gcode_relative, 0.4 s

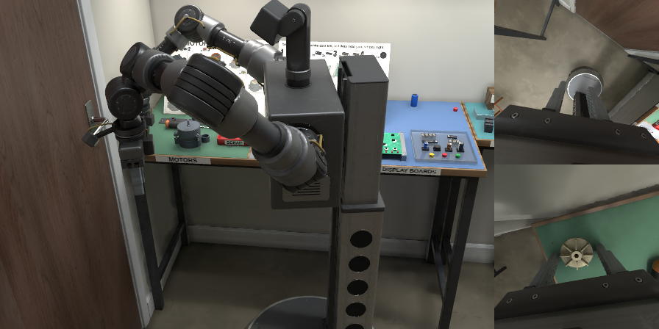R 574 -455 14, 7 -1 -100, -18 -98 0, 73. L 428 280 303, 0 0 -100, 13 -99 0, 39. Base. Camera 165 1321 962, 2 -86 -51, -100 1 -4

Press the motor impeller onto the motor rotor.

T1 G91 G1 X-0.2 Y0.4 Z4.4 A0.0 B0.0 C0.0 S50.6
